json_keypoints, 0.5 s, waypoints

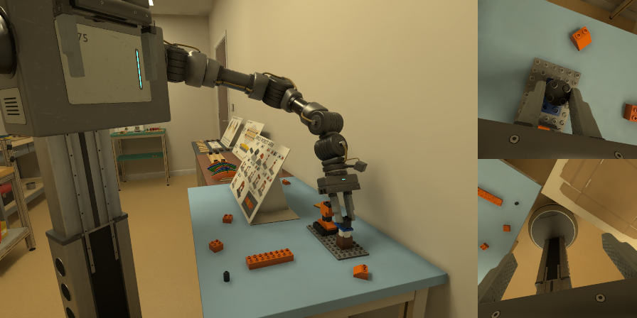R 363 -133 487, 0 0 -100, 0 -100 0, 110. L 621 343 97, 31 -31 -90, -64 -77 4, 31. Camera 739 -378 439, -53 81 -23, 84 54 -3
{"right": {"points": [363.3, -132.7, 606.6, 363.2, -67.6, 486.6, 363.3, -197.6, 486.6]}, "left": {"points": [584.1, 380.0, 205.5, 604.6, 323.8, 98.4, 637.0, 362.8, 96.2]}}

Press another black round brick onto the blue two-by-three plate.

{"right": {"points": [363.4, -132.5, 606.5, 363.3, -67.5, 486.6, 363.4, -197.5, 486.5]}, "left": {"points": [583.0, 379.8, 193.5, 607.1, 327.8, 86.1, 632.5, 358.5, 84.4]}}
